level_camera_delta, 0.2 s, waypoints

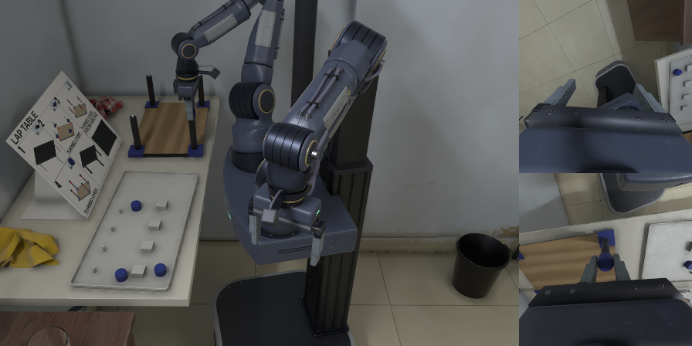R -219 766 1377, 0 100 0, -5 0 -100, 29. L 48 649 657, 0 100 0, -89 0 45, 110. Base. Camera 918, 0 59 81, 100 0 0

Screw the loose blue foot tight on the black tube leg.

R500500500500523500490 L500500500500501500500 B501500500
